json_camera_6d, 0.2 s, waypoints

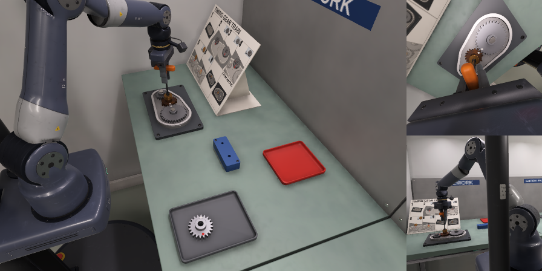R -138 -211 982, 2 72 69, -21 68 -70, 17. Base. Camera 664, -2 -72 -69
{"arm": {"position": [-0.138, -0.211, 0.982], "rotation": [0.977, 0.133, -0.165, -0.211, 0.679, -0.703], "gripper": 0.017}, "base": [0.000, 0.000, 0.000]}

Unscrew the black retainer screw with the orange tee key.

{"arm": {"position": [-0.138, -0.211, 0.982], "rotation": [0.975, -0.166, 0.148, 0.222, 0.674, -0.705], "gripper": 0.000}, "base": [0.000, 0.000, 0.000]}
